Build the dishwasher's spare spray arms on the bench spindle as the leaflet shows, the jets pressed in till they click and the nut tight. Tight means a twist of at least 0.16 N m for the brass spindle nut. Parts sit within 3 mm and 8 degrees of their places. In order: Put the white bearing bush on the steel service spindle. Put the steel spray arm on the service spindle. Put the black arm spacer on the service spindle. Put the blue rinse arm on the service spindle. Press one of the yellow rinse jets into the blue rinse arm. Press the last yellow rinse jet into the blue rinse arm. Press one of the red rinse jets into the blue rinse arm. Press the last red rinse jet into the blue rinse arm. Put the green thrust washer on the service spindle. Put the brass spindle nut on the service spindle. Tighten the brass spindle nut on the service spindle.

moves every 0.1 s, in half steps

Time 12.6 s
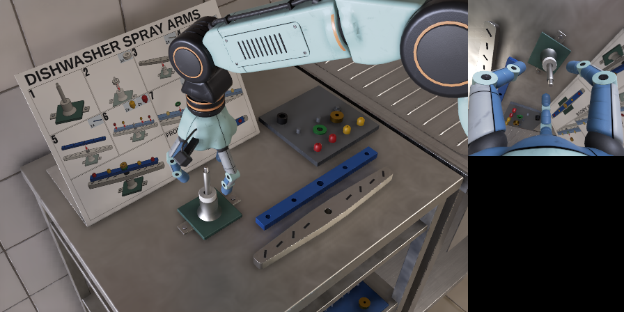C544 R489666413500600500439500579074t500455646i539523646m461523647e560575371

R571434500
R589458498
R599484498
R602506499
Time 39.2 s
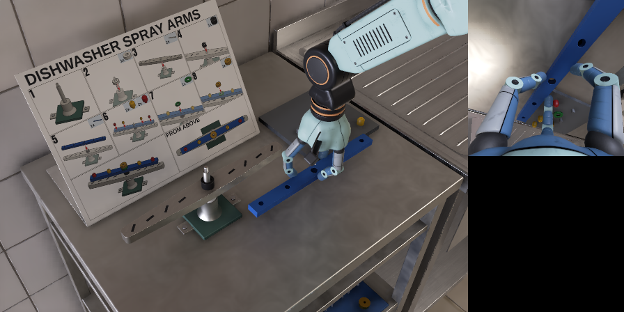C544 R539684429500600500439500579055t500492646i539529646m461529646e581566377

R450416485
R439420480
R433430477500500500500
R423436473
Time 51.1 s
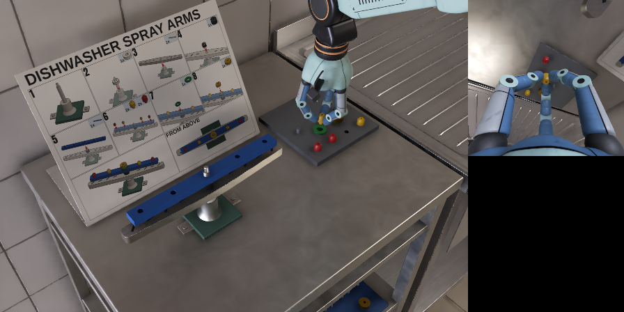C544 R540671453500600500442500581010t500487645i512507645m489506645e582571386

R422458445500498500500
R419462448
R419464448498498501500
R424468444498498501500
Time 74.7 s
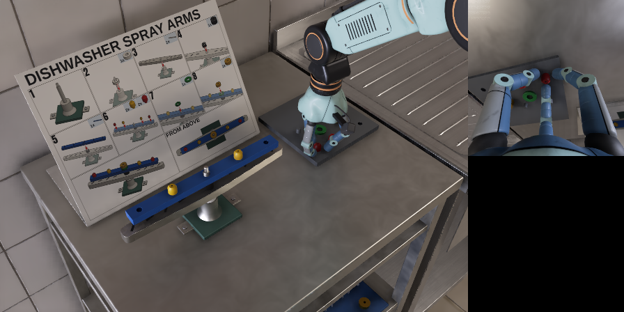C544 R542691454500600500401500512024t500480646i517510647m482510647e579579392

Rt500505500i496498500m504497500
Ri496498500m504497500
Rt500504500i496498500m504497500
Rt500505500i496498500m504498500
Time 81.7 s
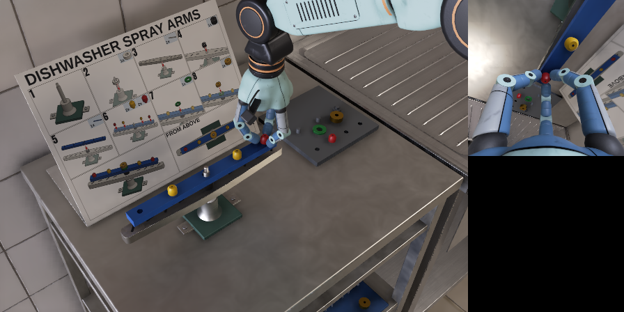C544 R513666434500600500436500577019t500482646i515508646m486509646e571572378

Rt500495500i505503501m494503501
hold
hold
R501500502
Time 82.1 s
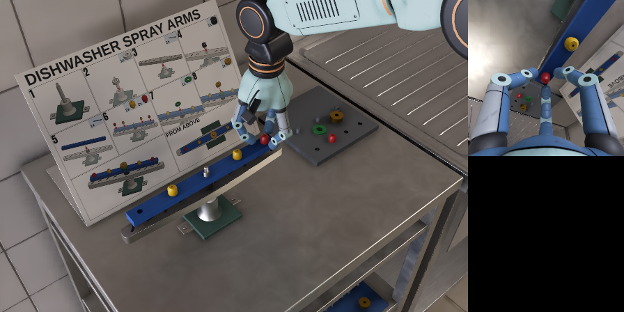C544 R513666434500600500436500577030t500477646i520511647m480511646e571572378

R501492502
R503478501
R519468511500502500500
R544464531500504500500
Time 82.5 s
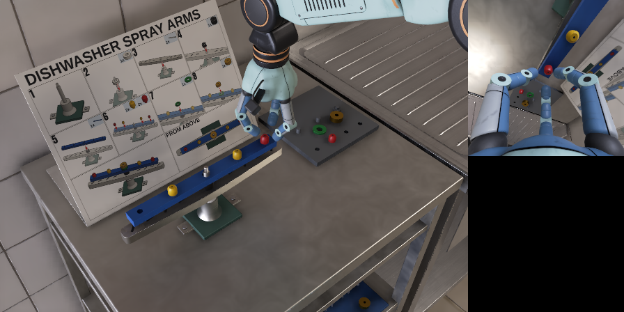C544 R516661436500600500437500578030t500477646i520511647m480511646e573570377

R565476549500504500500
R579498556500506500500
R583518559500508500500
R580530558500508500500
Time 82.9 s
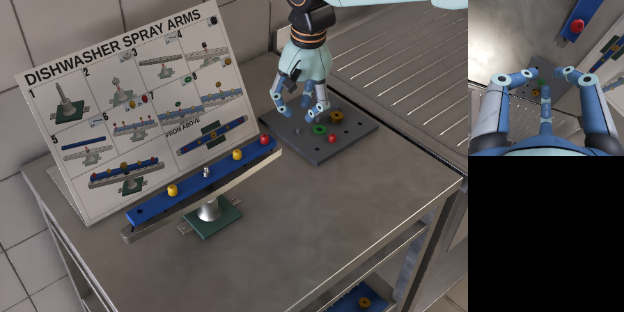C544 R533662448500600500441500581030t500477646i520511647m480511646e580569381

R578542555499506498500
R576554551501506497500
R563564543502506499500
R547564532500506500500
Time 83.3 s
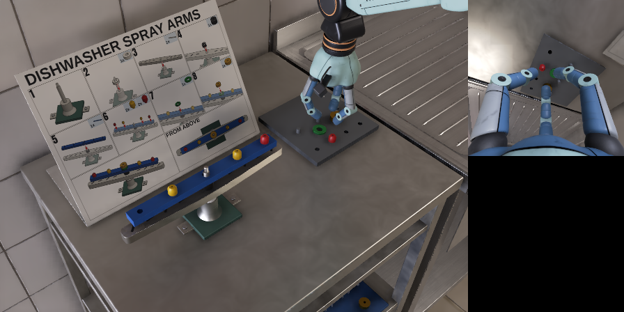C544 R548674459500600499445500583030t500477646i520511647m480511646e584573388

R529554519
R513536509502502499500
R503520501
R499508498
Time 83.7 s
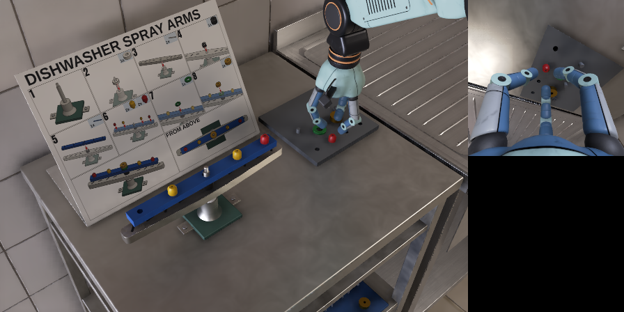C544 R551681460500600500446500584030t500477646i520511647m480511646e584576392

R500502500
hold
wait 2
R502514499
R502530499
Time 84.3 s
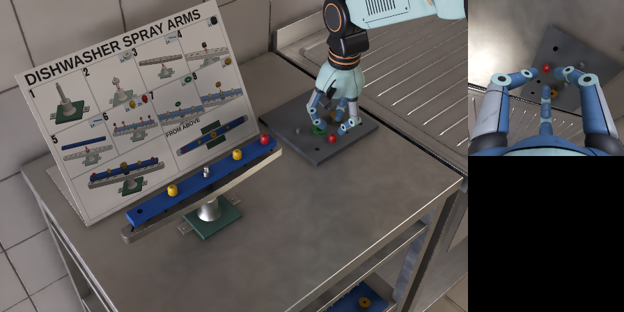C544 R551682460500600500446500584030t500477646i520511647m480511646e584577393

R500540500
R501540502
R501532502
R503522501
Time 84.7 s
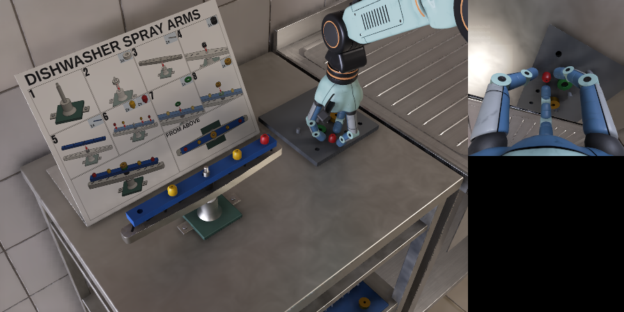C544 R551691461500600500446501584030t500477646i520511647m480511646e582580395

hold
R502506499i501501500
R500506500500500500500
hold
Rt500504501i497499501m503498501
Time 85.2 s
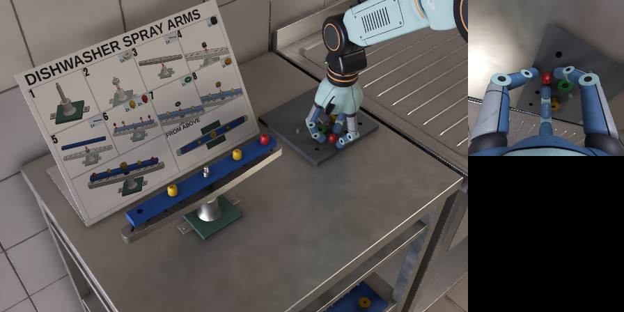C544 R551691461500600500446500584030t500477646i520511646m480511646e582580396

hold
Rt500504500i496498500m504498500
Rt500506500i495497500m505497500
Ri495497500m505497500
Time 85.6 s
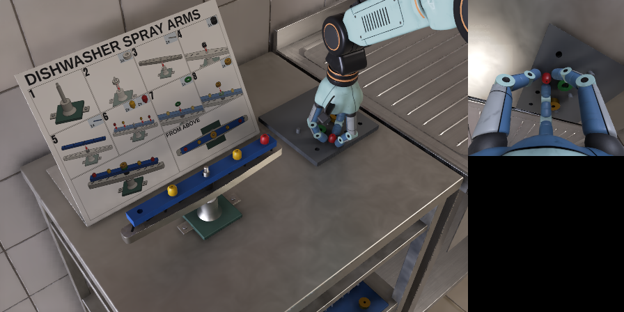C544 R551691461500600500446500584020t500482647i516509647m484509647e582580396

Rt500505500
Rt500505500i496498500m505497500
Rt500505500i495498500m505497500
Rt500501499i499499499m501499499
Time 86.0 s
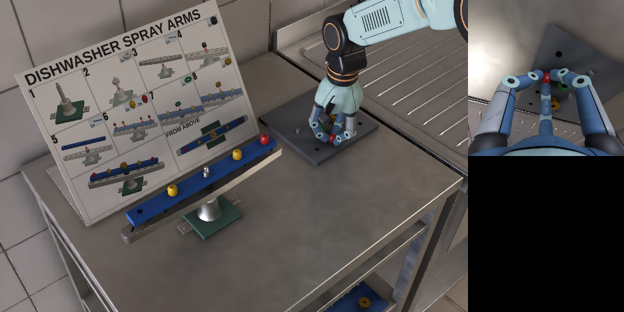C544 R551691461500600500446500584013t500486647i513507647m487507647e582580395

Rt500506496i491495495m508495495
Rt500512493i484491490m516491490
Rt500516491i480489487m520489487
R502506499t500515492
hold
R500502500
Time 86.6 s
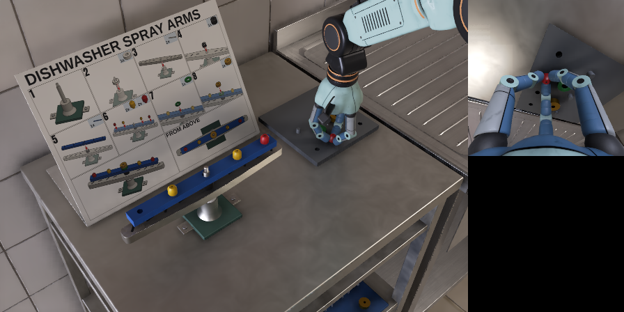C544 R551691461500600500446500584010t500488645i512507646m488507646e582580396

R500492500
R499476498
R493450497
R487432491
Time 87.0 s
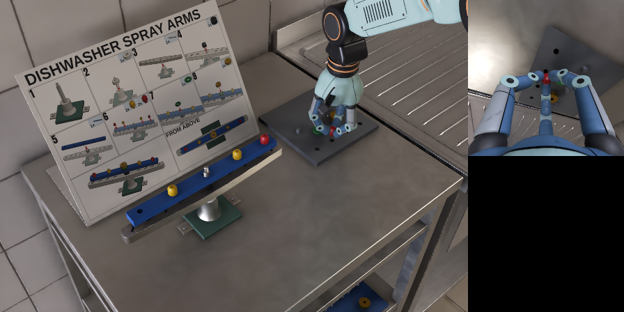C544 R550684460500600500446500584010t500488645i512507646m488506646e583578394

R472420478500498500500
R454414465
R440420455
R432434449497498499500
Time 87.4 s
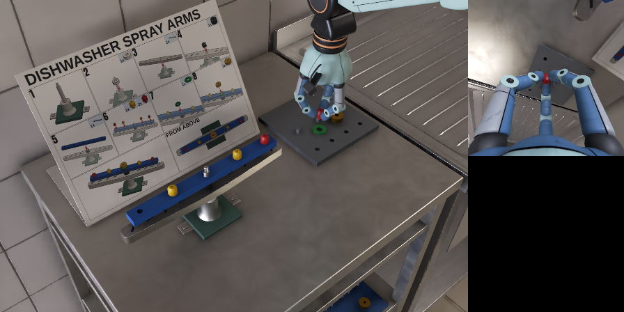C544 R539666452500600501445500584010t500488645i512507646m488506646e583570385

R424450444
R416462440500498500500
R415472438500496500500
R415480438
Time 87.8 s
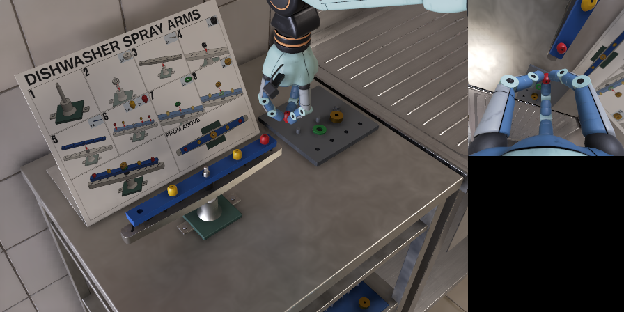C544 R521658439501600501443500582010t500488645i512507646m488506646e577568378

R414486436498498501500
R410488434
R410490430498498501500
R411492429498496501500
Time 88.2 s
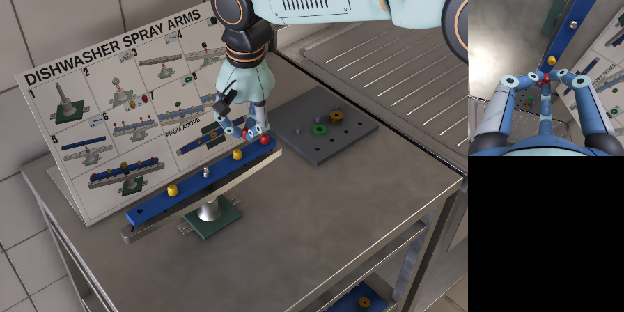C544 R502655424501600500442500581010t500488645i512506646m488506646e569570373

R415496434
R415502438501498502500
R411506436501498502500
R406508432
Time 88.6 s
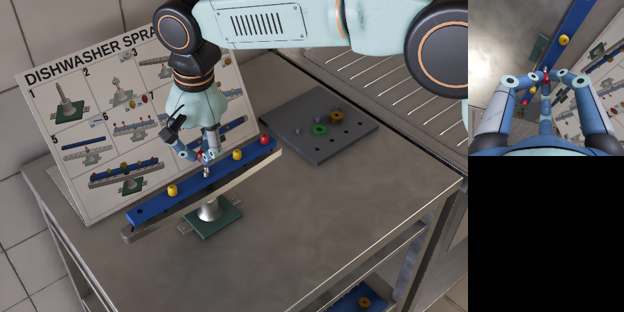C544 R482656410500600501441500580010t500488645i512506646m488506646e559575369

R408512431498498501500
R415516431498496501500
R425520439
R435522451
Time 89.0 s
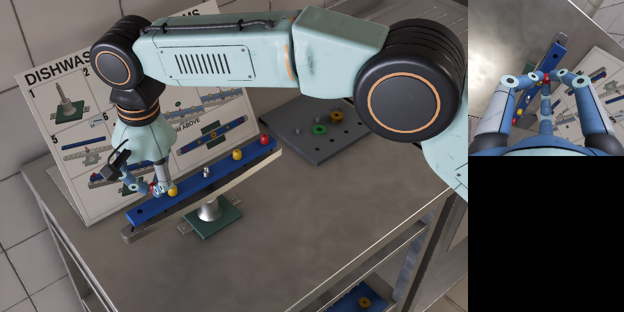C544 R464659396501600500439500579010t500488645i512506646m488506646e546585365

R456520469
R475516483
R488508493
hold
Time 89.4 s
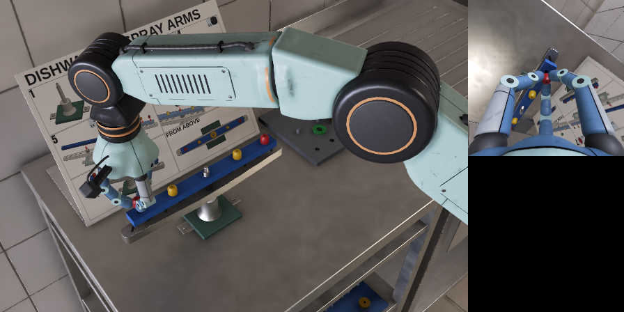C544 R459662392500600500439500579010t500488645i512506646m488506646e541591363

hold
hold
hold
R505508504
R507518507502500499500
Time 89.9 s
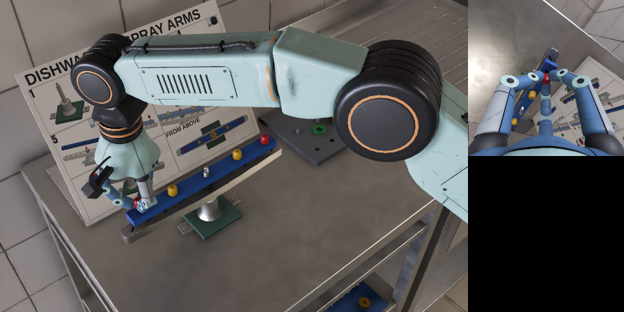C544 R460663393500600500439500579010t500488645i512506646m488506646e541591363

R500526504509500492500
R493532497515500483500
R491524494512500485500
R492512495
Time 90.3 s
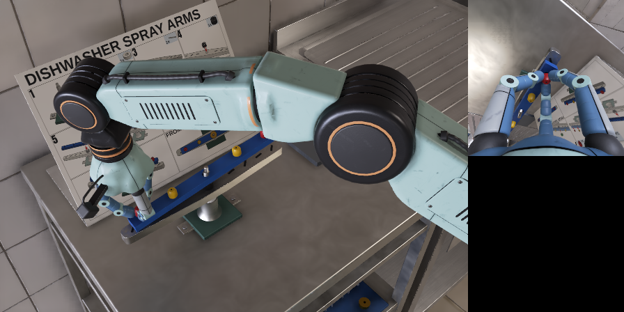C544 R459669393509599508439499579010t500488645i512506646m488506646e536597361

R498504497
R499506498
hold
hold
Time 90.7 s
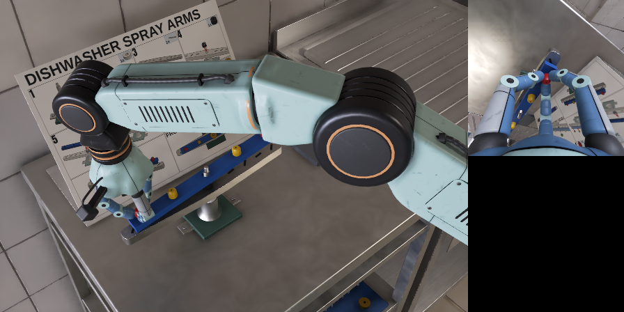C544 R459669392509599508439499579010t500488645i511506646m488506646e536598361

hold
R499512498
R499520498
R500524500
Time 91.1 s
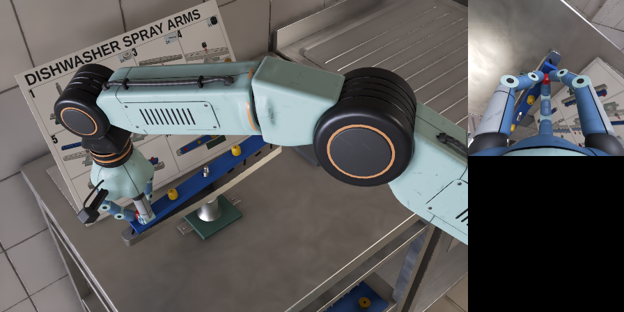C544 R459671392509599508439499579010t500488645i511506645m488506646e536598361

R500524500499500498500
R500520500
hold
R499508498
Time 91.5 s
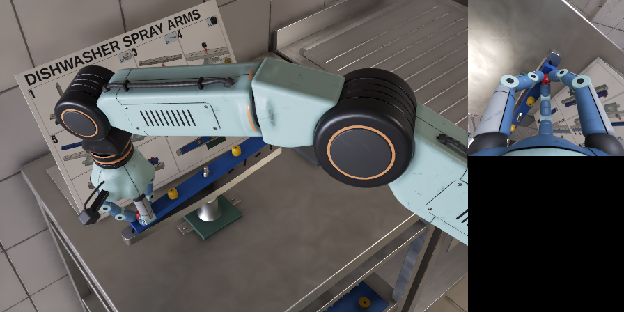C544 R459671392509599508439499579010t500488645i511506645m488506645e535598361

R499502498498498501500
R500490500494498506500
R503480501489498512500
R506476501488498515500
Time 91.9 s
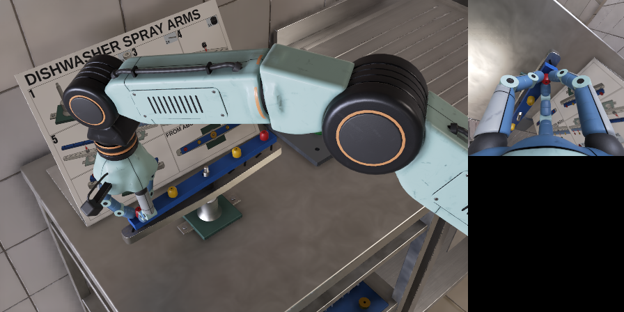C544 R460668392503600503438500578010t500488645i511506645m488506645e538594362

R504482500490500514500
R501492502494500506500
R498500501
R499504498502500499500
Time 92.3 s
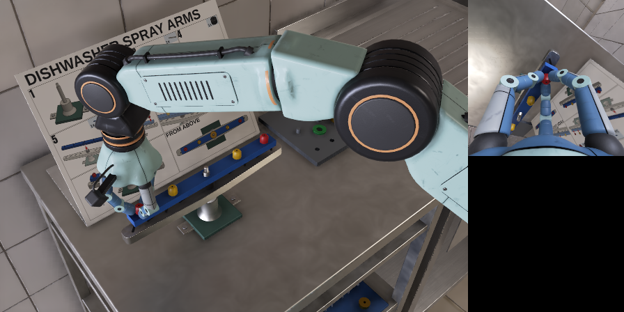C544 R460667392499600500438500578010t500488645i511506645m488506645e541590363

R500502500502500499500
R500500500
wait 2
Rt500510495i485491491m516491491
Rt500493503i502501502m499501502
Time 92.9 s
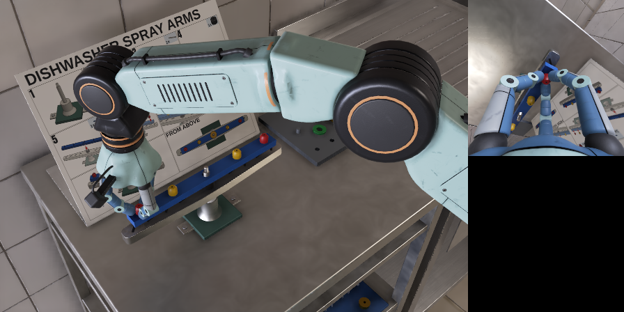C544 R460667392500600501438499578010t500488645i511506645m488506645e541591363

Rt500463508i523513507m477514507
Rt500440503i545527505m456527505
Rt500447500i552531500m453528501
Rt500465494m466520497
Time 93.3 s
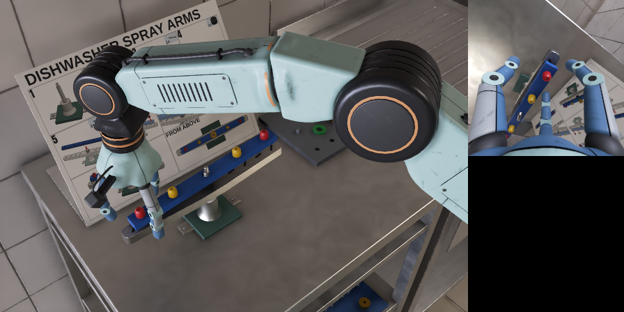C544 R460667392500600501438499578101t500435652i548528653m453527653e541591363

Rt500483495i523513494m476514494
Rt500493497
Rt500497499
Rt500499500
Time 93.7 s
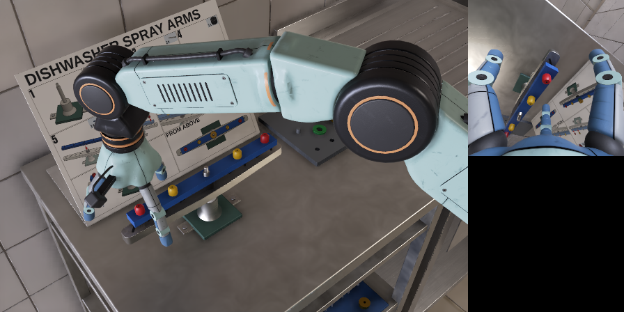C544 R460667392500600501438499578142t500420647i570540647m430541647e541591363

Rt500498499
Rt500499500
hold
hold
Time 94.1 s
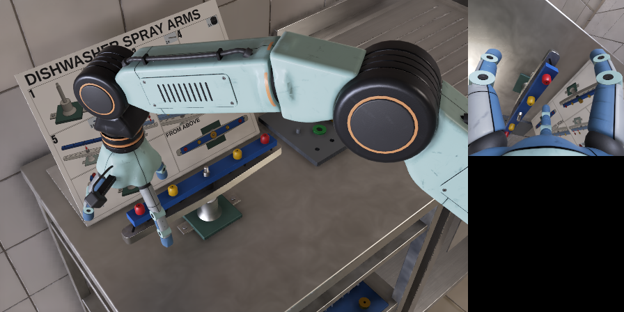C544 R460667392500600501438499578142t500418647i571541647m429541647e541591363

hold
hold
hold
R505486504t500510500i492496500m508495500
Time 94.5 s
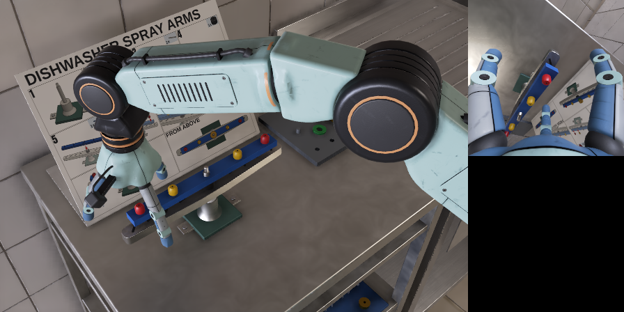C544 R460667392500600501438499578142t500418647i571541647m429541647e541591363

R511472510t500512500i490494500m510494500
R518468517500496500500t500511499i491495499m509495499
R529470527500492500500t500508499i492495499m508495499
R547472544500488500500t500506500i491495500m509495500
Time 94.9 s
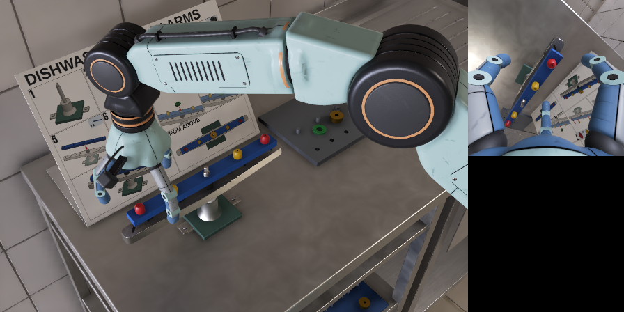C544 R465660397499600501434499575119t500433647i558534647m442534647e544587364

R565472560500482500500t500505500i490494500m510494500
R577478567499478498500t500505500i490494500m510494500
R579486571499476498500t500506500i490494500m510494500
R578490573500474500500t500507500i490494500m510494500
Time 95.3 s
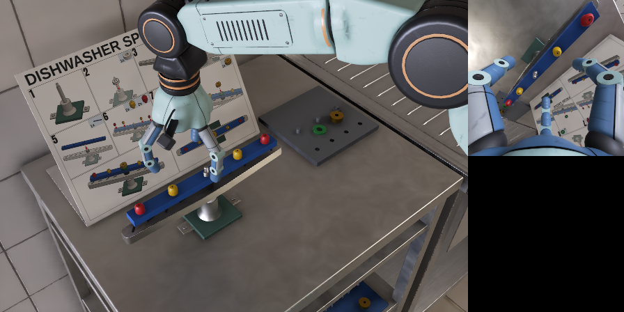C544 R481656412499600500423499563096t500439647i546527647m454527647e555578369

R581490574502474499500t500508500i490494499m510494499
R588492574501474497500t500509500i490494495m510494495
R590494573501474497500t500509500i490494491m511494491
R585498574500472500500t500509500i488493487m512493487
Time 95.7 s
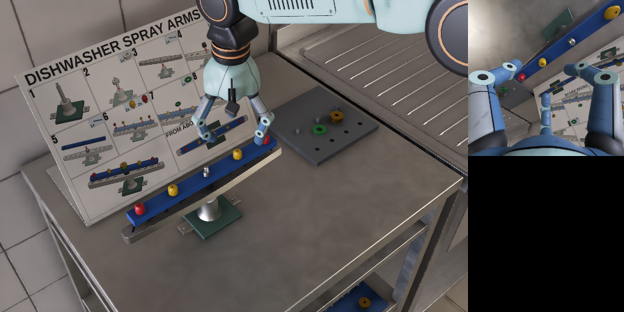C544 R501654428499600500411499546068t500450647i533519640m467519640e566573374

R585502576500472500500t500511495i490495490m510495490
R584508575501472497500t500512491i496498494m503498494
R580510572501472497500t500512488i497499498m502499498
R577516572502472499500t500512490i499499500
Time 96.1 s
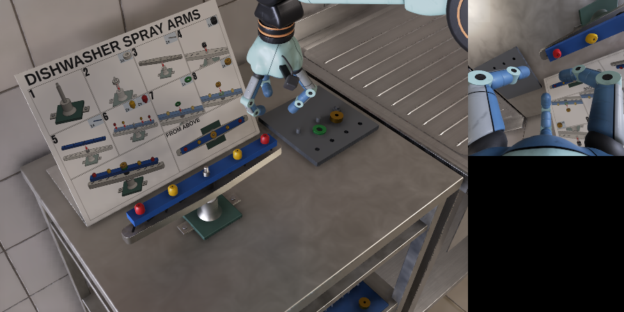C544 R519656445500600500403500526048t500465637i526515632m473515632e573572380

R576522575502474499500t500507499i496497499m504498499
R576528575500474500500t500497504i499500500m501499500
R574536574500474500500t500498500
R570548569502476499500t500501496
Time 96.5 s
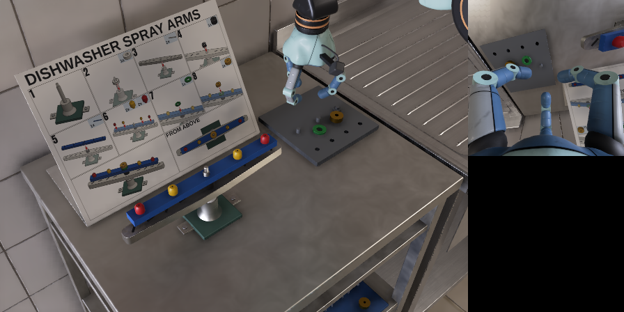C544 R535663461499600500400499506044t500467636i524514632m475514632e579575389

R564558559502478499500t500505495i501500500
R550564544502480499500t500503498i496497498m505498498
R533562529502484499500t500502499i501500500m500501500
R516548514502490499500m499501501
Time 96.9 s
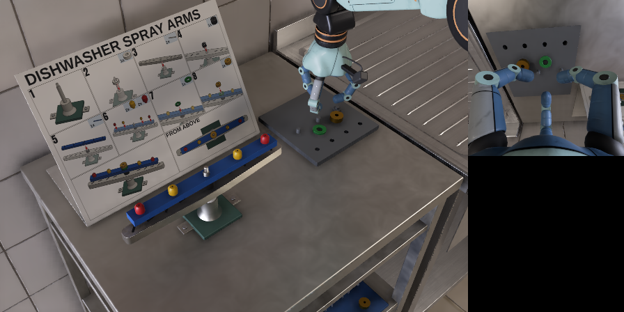C544 R545676469500600500400500492039t500471633i523513632m477514632e581582396

R505532504
R500514500500498500500
hold
hold
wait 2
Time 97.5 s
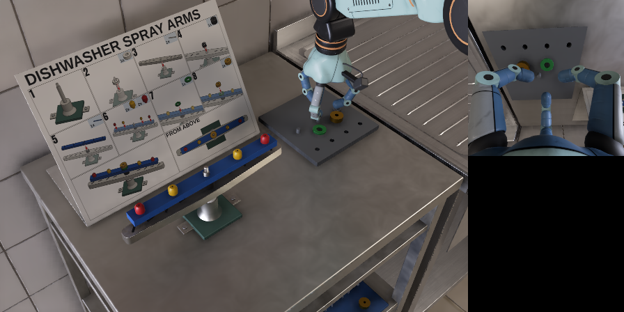C544 R545679470500600500400500491042t500471633i525515632m475515633e581583398

R499512498
R500528496
R497546495
R496558498
